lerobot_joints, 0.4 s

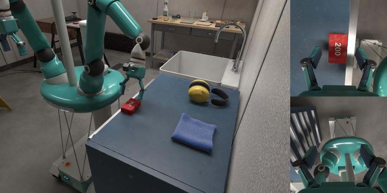R joints -51 30 69 -13 97 51, 365 66 228, 0 0 -100, 0 -100 0, 96. L joints 80 -15 121 27 53 -96, 198 513 67, 42 1 -91, 2 -100 0, 79. Torso joints 537. Camera 776 876 491, -76 -38 -53, -46 89 2
{"right_j1.pos": -51.0, "right_j2.pos": 29.8, "right_j3.pos": 69.3, "right_j4.pos": -12.5, "right_j5.pos": 96.6, "right_j6.pos": 51.2, "right_grip.pos": 100, "left_j1.pos": 80.4, "left_j2.pos": -14.7, "left_j3.pos": 120.7, "left_j4.pos": 27.3, "left_j5.pos": 53.0, "left_j6.pos": -96.4, "left_grip.pos": 82, "t1.pos": 536.7}

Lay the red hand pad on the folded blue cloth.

{"right_j1.pos": -51.0, "right_j2.pos": 29.8, "right_j3.pos": 69.3, "right_j4.pos": -12.5, "right_j5.pos": 96.6, "right_j6.pos": 51.2, "right_grip.pos": 100, "left_j1.pos": 80.7, "left_j2.pos": -10.6, "left_j3.pos": 125.1, "left_j4.pos": 31.0, "left_j5.pos": 45.9, "left_j6.pos": -102.7, "left_grip.pos": 82, "t1.pos": 536.7}
